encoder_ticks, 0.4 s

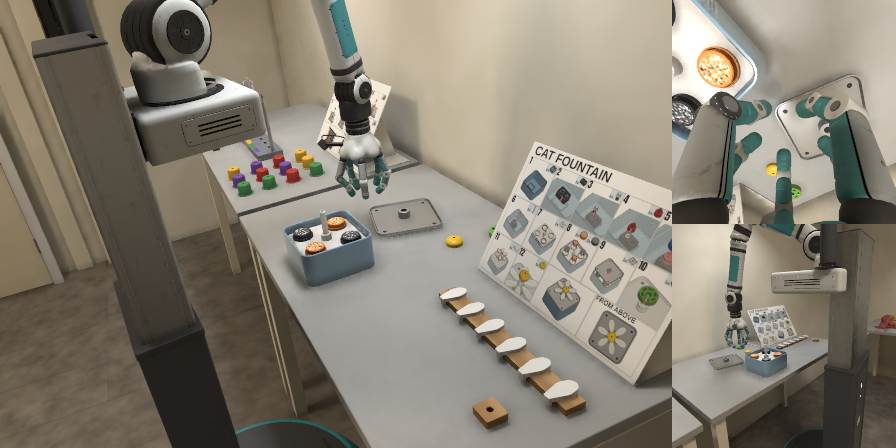R joints -19 54 114 0 13 30, 470 140 134, -1 0 -100, 98 -20 -1, 63, tips 0 -34 147, 32 -11 147, 29 40 147, -21 28 147, -33 -11 147. Torso joints 930. Base. Camera -122 -983 686, 36 82 -45, 87 -46 -14
1835,2663,3341,2048,2191,2393,63,0,-34,147,32,-11,147,29,40,147,-21,28,147,-33,-11,147,930,0,0,2048

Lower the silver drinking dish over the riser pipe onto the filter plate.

1860,2750,3161,2053,2283,2529,54,0,-33,146,31,-10,146,23,31,146,-20,27,146,-31,-10,146,930,0,0,2048
